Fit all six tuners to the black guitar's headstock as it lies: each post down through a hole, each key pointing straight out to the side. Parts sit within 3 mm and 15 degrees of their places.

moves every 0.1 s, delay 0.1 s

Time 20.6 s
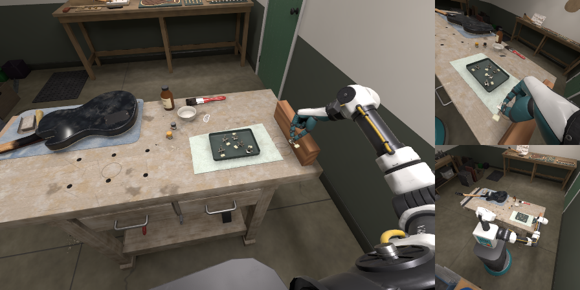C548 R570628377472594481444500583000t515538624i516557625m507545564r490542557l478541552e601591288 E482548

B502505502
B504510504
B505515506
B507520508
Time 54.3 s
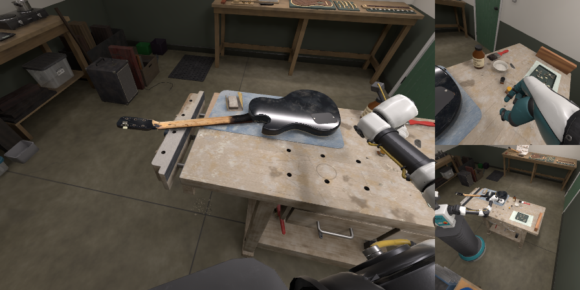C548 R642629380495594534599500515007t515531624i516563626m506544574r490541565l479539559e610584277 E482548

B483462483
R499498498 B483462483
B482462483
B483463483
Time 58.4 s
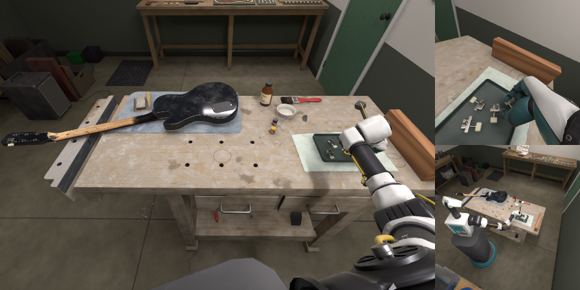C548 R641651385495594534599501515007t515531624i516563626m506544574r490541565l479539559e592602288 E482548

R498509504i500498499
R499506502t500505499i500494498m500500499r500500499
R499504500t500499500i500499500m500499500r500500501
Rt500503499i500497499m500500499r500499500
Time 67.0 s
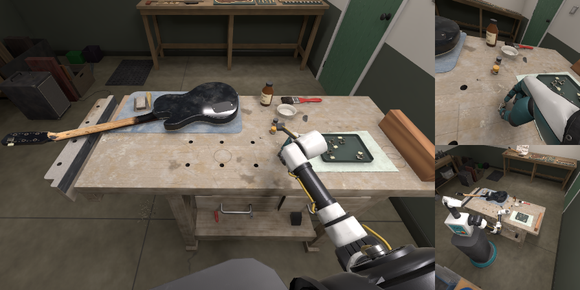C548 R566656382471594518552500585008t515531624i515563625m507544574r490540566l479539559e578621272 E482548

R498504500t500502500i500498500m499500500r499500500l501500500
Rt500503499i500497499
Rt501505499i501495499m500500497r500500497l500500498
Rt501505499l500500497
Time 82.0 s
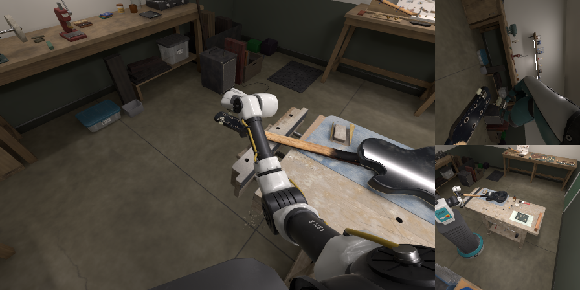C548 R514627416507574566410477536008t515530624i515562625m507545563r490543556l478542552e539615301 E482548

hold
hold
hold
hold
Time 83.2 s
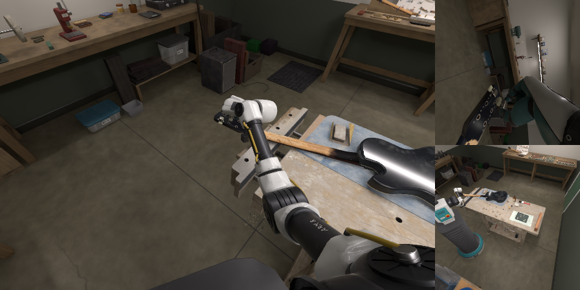C548 R514637416507576565408480533008t515530624i515562625m507545563r490543556l478542552e541615300 E482548

R498505499
hold
hold
hold
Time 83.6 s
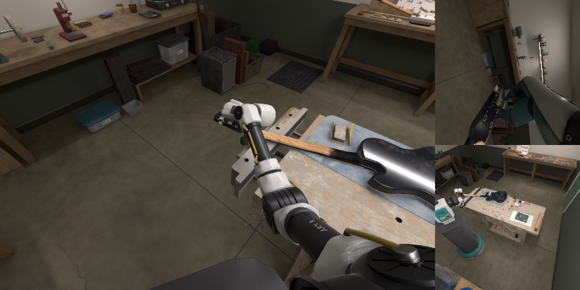C548 R514640416506577564408480533008t515530624i515562625m507545563r490543556l478542552e540615300 E482548

R500499499500501500500
R500501501501502500500
R499502502
R499501502
R499501502501500500500
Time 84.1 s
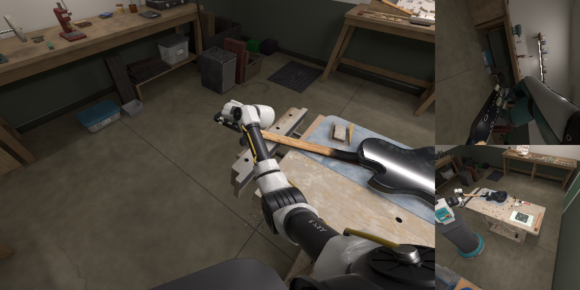C548 R514641417507576564408480535008t515530624i515562625m507545563r490543556l478542552e540615301 E482548

R499502501503501501500
R498503498507502501500
R498504495513503501500
R499505494516503502500
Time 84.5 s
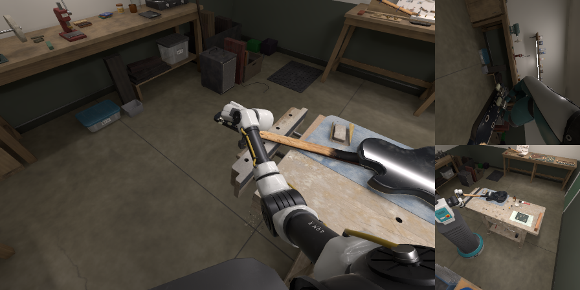C548 R514643417508570571410475535008t515530624i515562625m507545563r490543556l478542552e540618297 E482548

R499505494515503502500t501508498m500500501
R499504496511502501500t501507498i501495499
R498503497
R498501497501500500500
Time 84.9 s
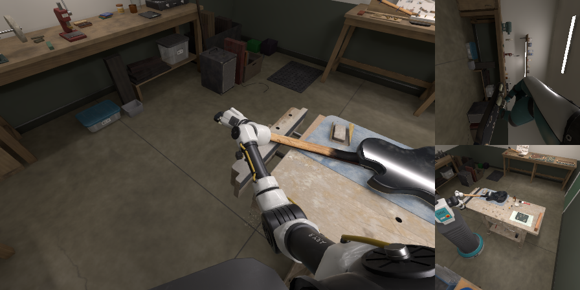C548 R514645417509558581411468533008t515531624i516563625m507545564r490543556l478542552e540621292 E482548

R498500496498500500500i500493498
R499499497494499499500
R499498500490498499500
R499497503487497498500
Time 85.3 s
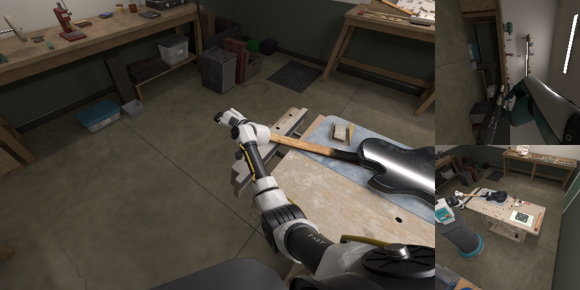C548 R514645416509564577410471534008t515531624i515563625m507545564r490543556l478542552e540620293 E482548

R498498505487497498500
R498499505488498499500
R499500503492499499500
R499501500496499499500t500505498i501493498
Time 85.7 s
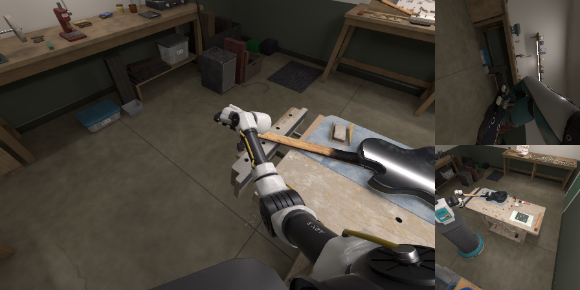C548 R513646418507574566409478535008t515531624i515563625m507545564r490543556l478542552e539616299 E482548

R499502499498499500500
hold
hold
hold
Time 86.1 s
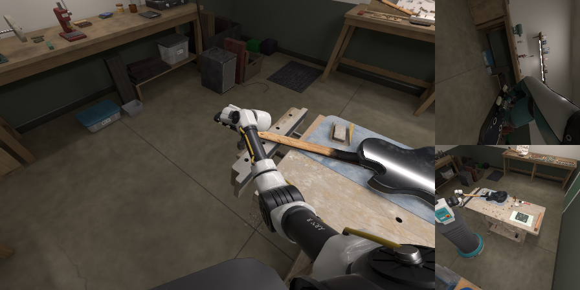C548 R513648418507576564409479535008t515531623i515563625m507545564r490543556l478542552e538614301 E482548

Rt500503499i500497499
R500498498t500500501i500500501
Rt500498500i500502500
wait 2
Rt500501500
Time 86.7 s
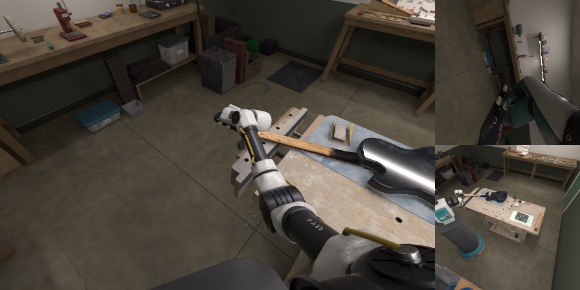C548 R513648418507576564409479535011t515529623i515565625m507545564r490543556l478542552e538614301 E482548

R500496499t500501500
R501492499
R504484496
R509477492t500499500i500501500m500500501r500500501l500500501
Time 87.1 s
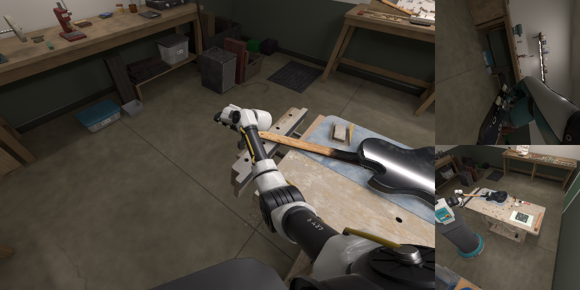C548 R513647418507576564409479535010t515529623i515565625m507545564r490543556l478542552e539614301 E482548

R518472486498500500500t500498500i500502500m500501504r500499502l500498503
R527472479493500501500t500498501m499500505r500498506l500499503
R536474472488500503500t500500501i500498500m499499509r500498508l501498507
R543476466484500504500t501506499i501492498m499499506r500499505l501499504
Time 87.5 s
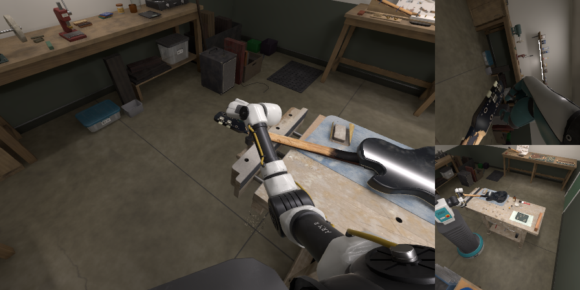C548 R522636411506580560409480536013t515528624i515567625m506545568r490541561l478541555e551616298 E482548

R547480463482500505500t500502500i500498500m500499505r500500504l501499504
R548484460481500505500t501508498i501494498m501500500r500500499l500499500
R548489459481500505500t499500500i500501500m500500501r500500501l500500501
R548492460482500505500t500506499i500494499m500500498r500500499l500500499
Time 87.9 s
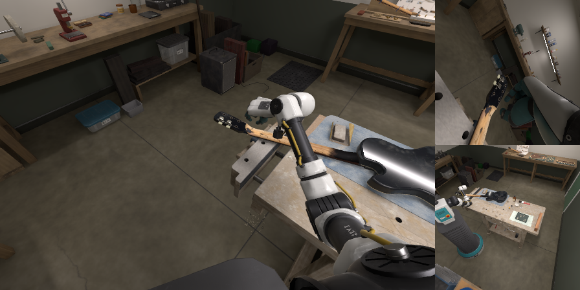C548 R541629396501592539410484541004t516533623i516561624m507543573r490541565l479539559e576610293 E482548

R550494460482500504500t501510497i501490497m500500497r500500497l501500497
R550495459481501504500t500497501i499502501m500500501r500500501l500500501
R549496459480501505500
R549498459479500506500r500500502l500500502
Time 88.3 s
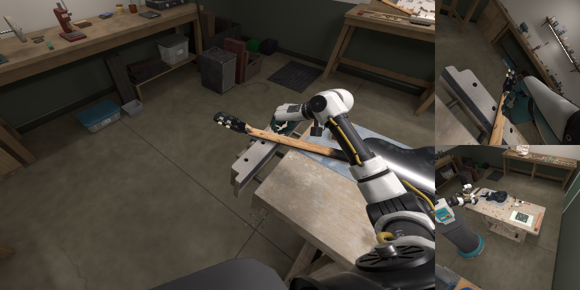C548 R558628381497598518411489544000t516539622i517555623m507543572r490540563l479539557e596598287 E482548

R548499462478500506500r500500501
R542498469478501506500
R531498478479501506500
R519499487481501505500
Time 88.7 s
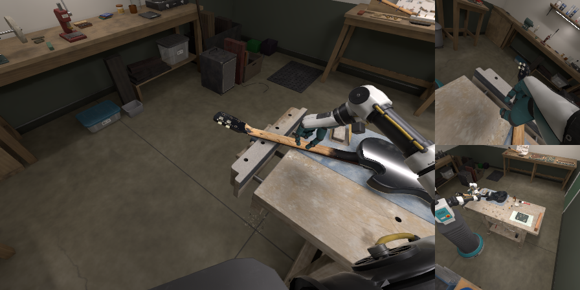C548 R579628364488598485412496548007t515531624i515562625m506544574r490540566l479539559e609580283 E482548

R508500494486500504500
R502500498
hold
hold
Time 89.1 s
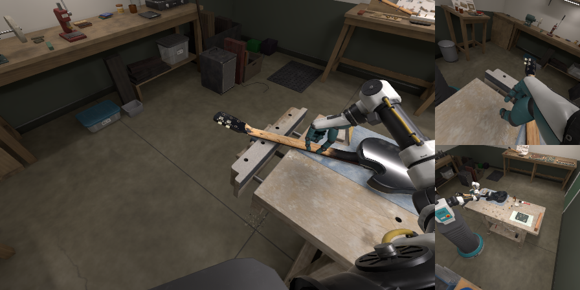C548 R582628361483594470412500548007t515531624i515562625m506544574r490540566l479539559e605584287 E482548

hold
hold
B499499500
B497497500
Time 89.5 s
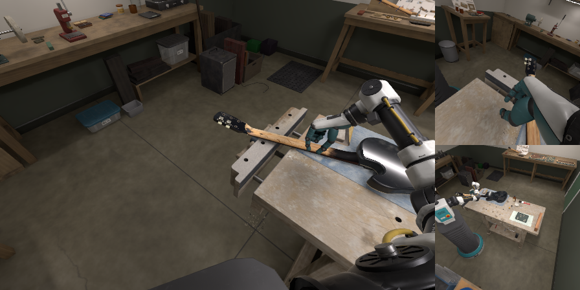C548 R582628361483594470412500548007t515531624i515562625m506544574r490540566l479539559e605584287 E482548

B495496499
B493495499
B492493498
B490491498
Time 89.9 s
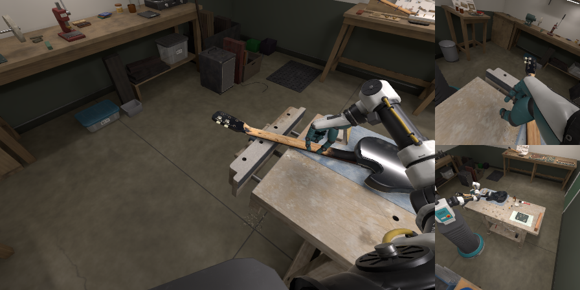C548 R582629361483594470412500548007t515531624i515562625m506544574r490540566l479539559e606584286 E482548

B489491498
B487490498
B486488498
B484486498
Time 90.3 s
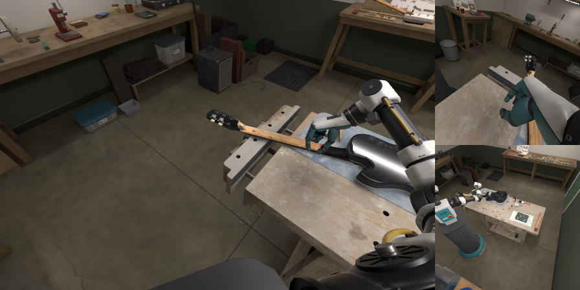C548 R582629361483594470412500548007t515531624i515562625m506544574r490540566l479539559e606584286 E482548

B482485497
B481485497
B480484497
B478482496
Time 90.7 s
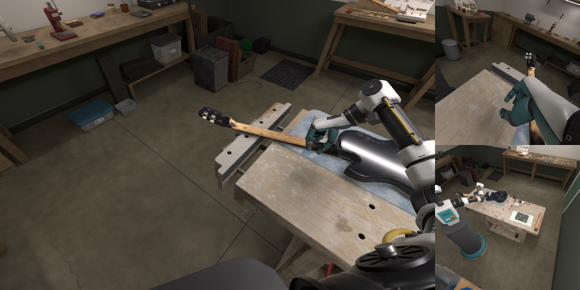C548 R582629361483594470412500548007t515531624i515562625m506544574r490540566l479539559e607584286 E482548

B477481496
B476479496
B475479496
B474478495
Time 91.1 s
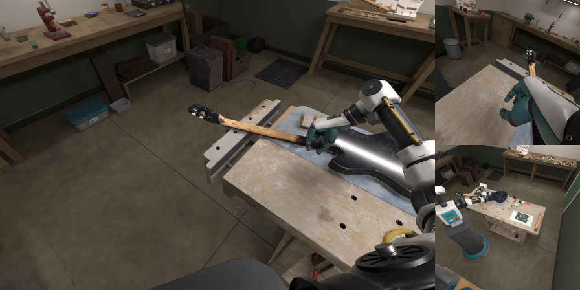C548 R583628361484594470412500548007t515531624i515562625m506544574r490540566l479539559e607584286 E482548

B473477495
B471476495
B470476495
B469475495
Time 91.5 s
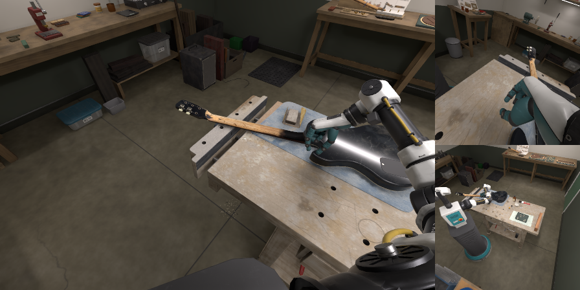C548 R582629361483594470412500548007t515531624i515562625m506544574r490540566l479539559e607584285 E482548

B469474495
B468473495
B468473495
B467472495
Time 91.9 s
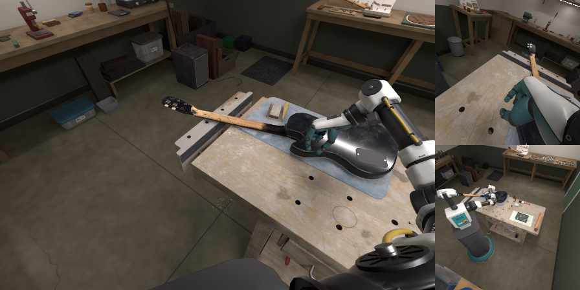C548 R582629361483594470412500548007t515531624i515562625m506544574r490540566l479539559e607584286 E482548

B466472494
B466472494
B465471494
B465471495
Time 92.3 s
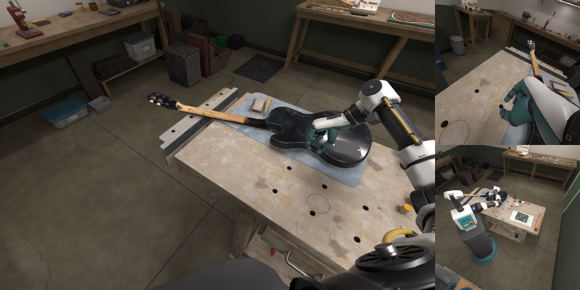C548 R582629361483594470412500548007t515531624i515562625m506544574r490540566l479539559e605584287 E482548

B465471494
B464470494
B464470494
B465471494
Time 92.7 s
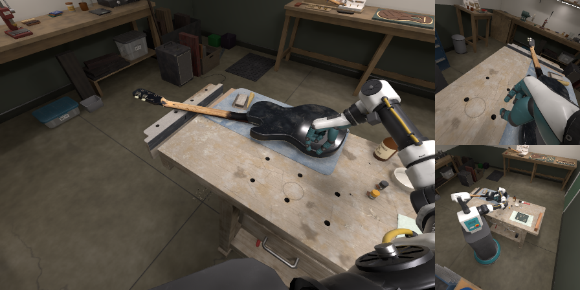C548 R582629361483594470412500548007t515531624i515562625m506544574r490540566l479539559e608584285 E482548

B464470494
B465471494
B465471494
B465471495
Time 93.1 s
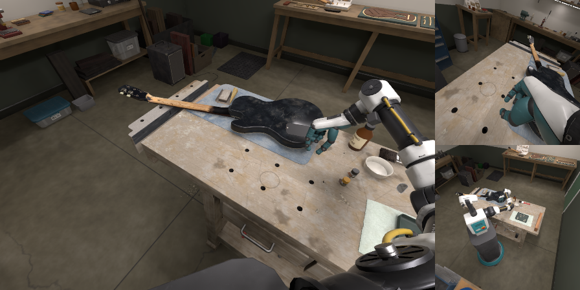C548 R582629361483594470412500548007t515531624i515562625m506544574r490540566l479539559e605584287 E482548

B466472495
B466472494
B467472494
B466472495
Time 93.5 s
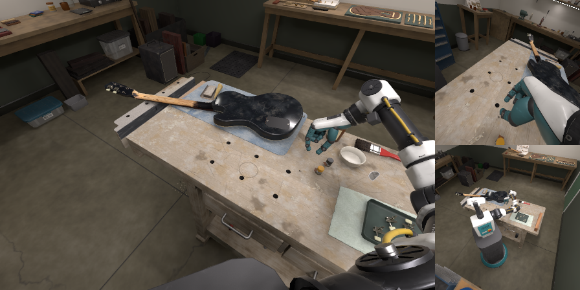C548 R582629361483594470412500548007t515531624i515562625m506544574r490540566l479539559e605584287 E482548

B467473495
B469474495
B469474495
B469475495
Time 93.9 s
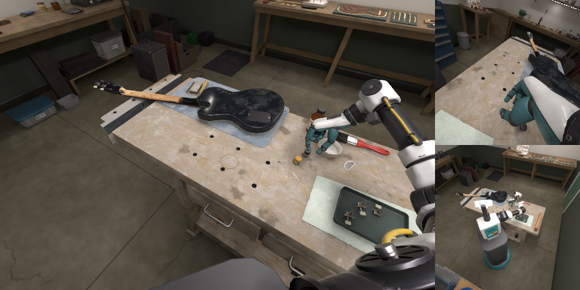C548 R582628361483594470412500548007t515531624i515562625m506544574r490540566l479539559e607584286 E482548

B471476495
B472476495
B473477495
B474478496
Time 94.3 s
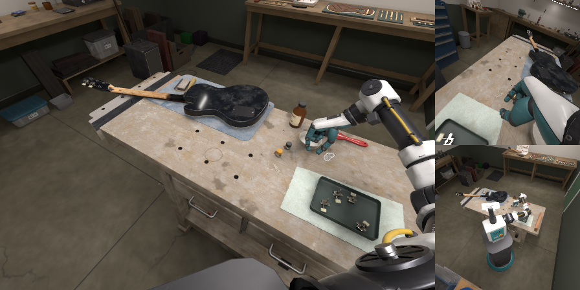C548 R582628361483594470412500548007t515531624i515562625m506544574r490540566l479539559e607584286 E482548

B476480496
B477481496
B477481496
B479483497
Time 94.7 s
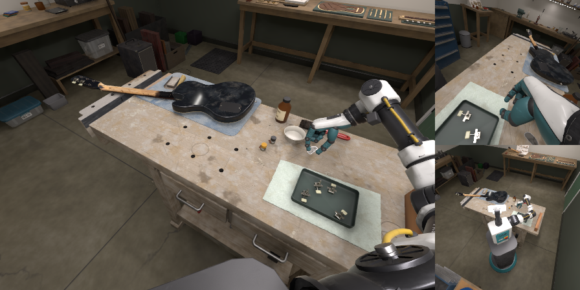C548 R582628361483594470412500548007t515531624i515562625m506544574r490540566l479539559e607584286 E482548

B480484497
B482485497
B483486497
B485487497
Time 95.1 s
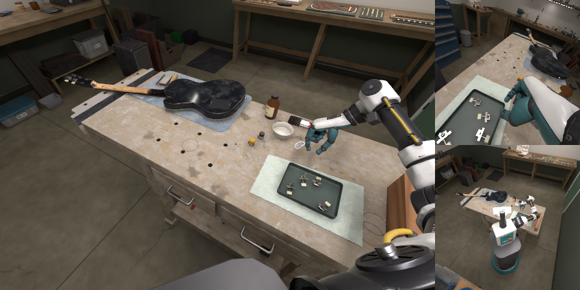C548 R582628361483594470412500548007t515531624i515562625m506544574r490540566l479539559e606584286 E482548

B486488498
B488490498
B489491498
B491492499
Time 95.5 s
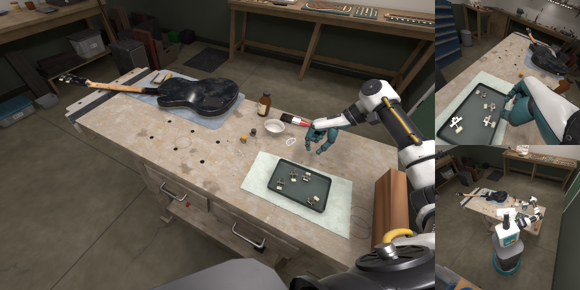C548 R582629361483594470412500548007t515531624i515562625m506544574r490540566l479539559e606584287 E482548

B493494499
B494496499
B496497499
B498498500
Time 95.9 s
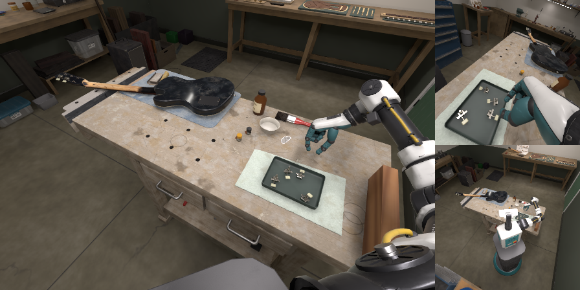C548 R582629361483594470412500548007t515531624i515562625m506544574r490540566l479539559e605584287 E482548

hold
hold
hold
hold
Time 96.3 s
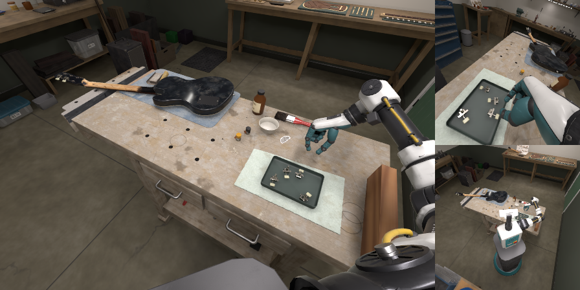C548 R582628361483594470412500548007t515531624i515562625m506544574r490540566l479539559e605584287 E482548

hold
R498519501500499500500
R496539503500497500500
R494544503
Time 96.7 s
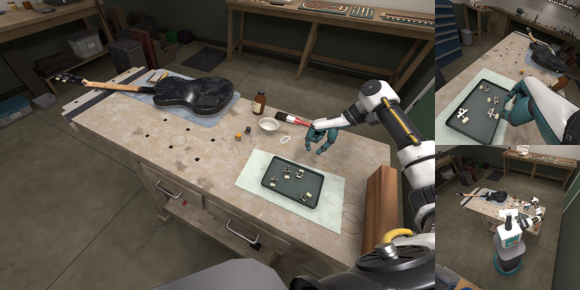C548 R582634362484594470412500547007t515531624i515562625m506544574r490540566l479539559e601590289 E482548

R496533503500498499500
R498518500
hold
R499498498
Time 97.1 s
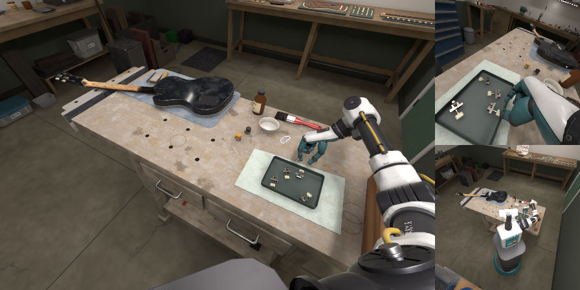C548 R581646362485594469411500545007t515531624i515562625m506544574r490540566l479539559e596595291 E482548

hold
R499498499
R497502496
R494507489
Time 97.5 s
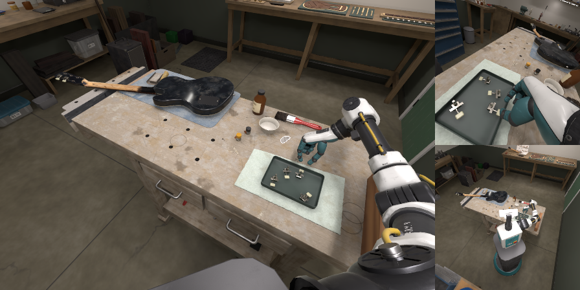C548 R581646362485594469411500545007t515531624i515562625m506544574r490540566l479539559e596595291 E482548

R492511484500501500500
R492513485
R493513488
R495511492
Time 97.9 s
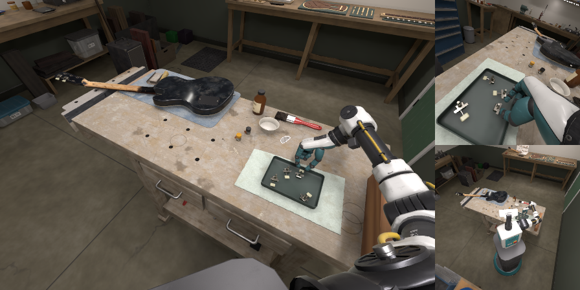C548 R578651357485594470411500546007t515531624i515562625m506544574r490540566l479539559e599596285 E482548

R497508495t500502500i500499500
R498505497t501506499i501495499m500500497r500500498l500500498
R498502498t500501500i500499500m499500500r500500499l501500500
Rt500505499i500496499m500500499r500500498l500500499
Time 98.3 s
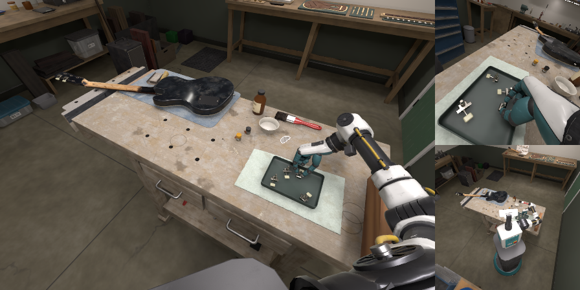C548 R578655356485594470411500546002t516534624i516559625m506544573r490540565l479539558e599597284 E482548

Rt499500500i500501500m500500501r500500501l500500501
Rt500504499i500497499m500500499r500500499l500500499
Rt500502501i500499501m500500501r500500501l500500501
Rr500500501
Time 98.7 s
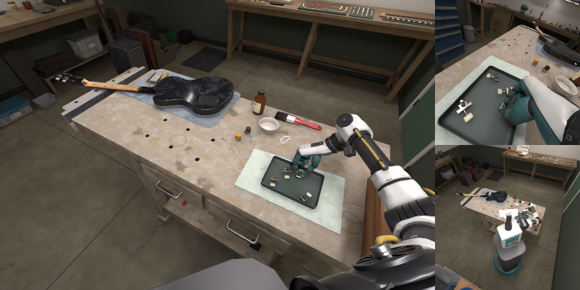C548 R577655356485594470411500546000t515536623i516558624m506544573r490540565l479539558e599597284 E482548

Rt500499500i500502500
Rt500502499i500499499m500500498r500500498l500500499
Rt500501499i500500499m500500497r500500497l501500497
Rt500504499i500497499m500500497r500500497
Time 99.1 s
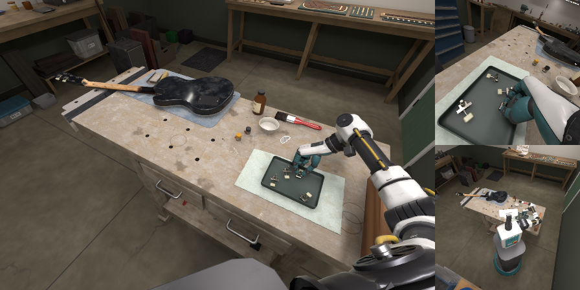C548 R577655356485594470411500546000t515536624i516559625m506544574r490540565l478539559e599597284 E482548

Ri500497500m500500497r500501498
Rm500500497r500501498l500501498
hold
R499499499
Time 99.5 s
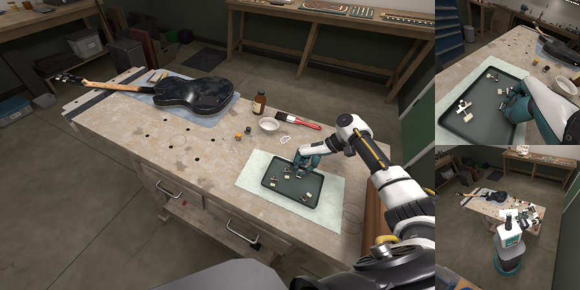C548 R577655356485594470411500546000t515537624i516558625m506544569r490541562l479540556e599597284 E482548

hold
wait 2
R499488500
R498477500
R498465500500500498500
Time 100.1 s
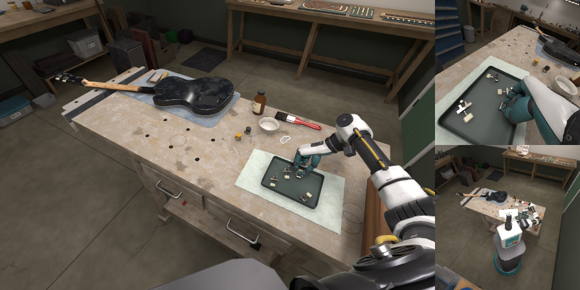C548 R577653356484594469411500546000t515537624i516558625m506544569r490541561l479540555e601595283 E482548

R497461499499501495500
R496463500498504489500
R494469501497507483500i501496499m500500499r500500499
R493473502499509478500t501504499l500500499
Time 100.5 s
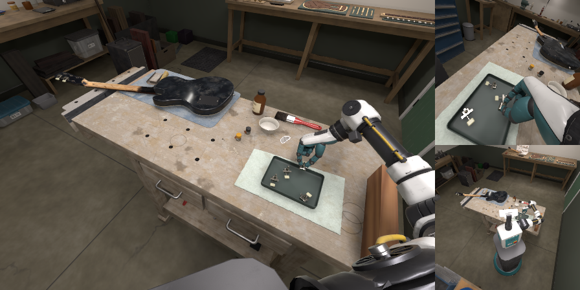C548 R577640356491594468412508547000t515537624i516558625m506544569r490541561l479540555e605589283 E482548

R492475502501511476500t501505499i501495498m500500498r500501498
R490480502505513475500t501506499i501495498m500500498l500501498
R490486502509515476500m500500498r500501498
R490491501513515479500m500501498
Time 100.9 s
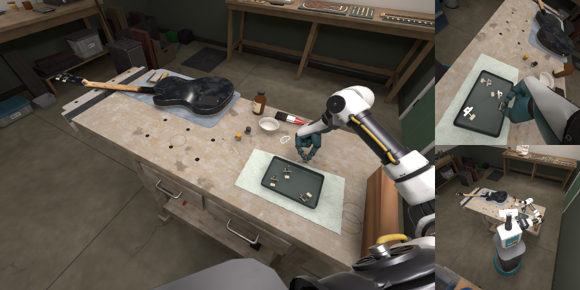C548 R575631357517593469428533560000t515538624i516557625m507544567r490542559l478540554e605590283 E482548

R491495501517515482500i500494498
R492497500521514486500r499500499
R493499500524513489500
R495500499524511493500
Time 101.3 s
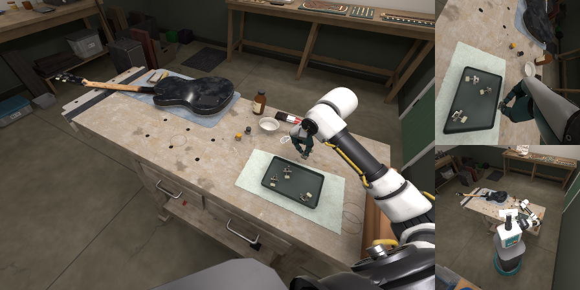C548 R573628358537592488455530584000t515538624i516557625m507545565r490542558l478541553e601601276 E482548

R496501498522509497500
R498501498518506500500
R499500498514504501500
R499499499509502501500
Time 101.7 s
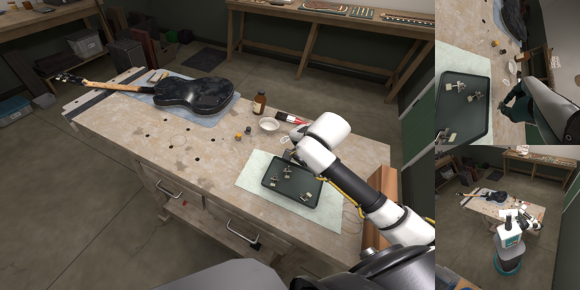C548 R572629359540591510466505594000t515538624i516557625m507545565r490542558l478541553e605600266 E482548

R498499500
hold
hold
hold
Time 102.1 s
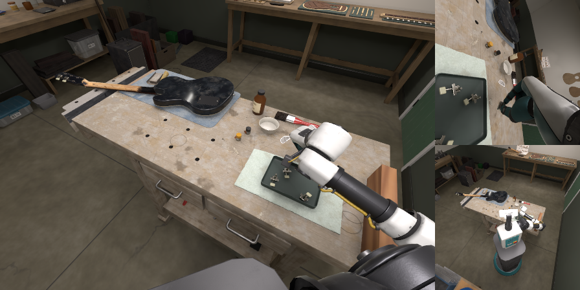C548 R572629359540591515467499594000t515538624i516557625m507545565r490542558l478541553e606599265 E482548

hold
R498500501
hold
hold
